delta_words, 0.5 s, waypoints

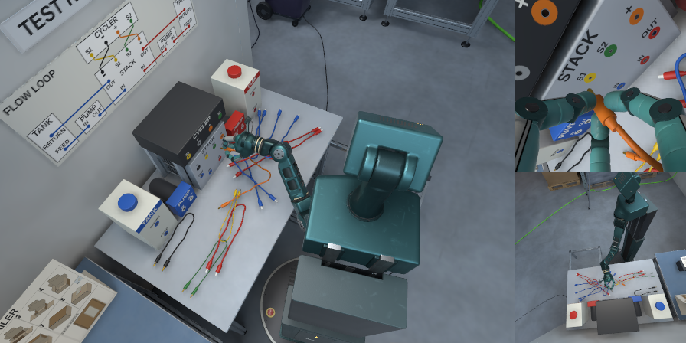R -181 1011 697, -72 63 30, 59 77 -23, 10, tips 0 -13 150, 11 7 150, -12 7 151. Base. Camera 2055, -6 86 50, 100 6 0

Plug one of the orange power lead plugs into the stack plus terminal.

R right 21 down 55 away 74 tipaway 3 cw 9 tipleft 6 close 1t499503498i472494482m530493480 B500500500
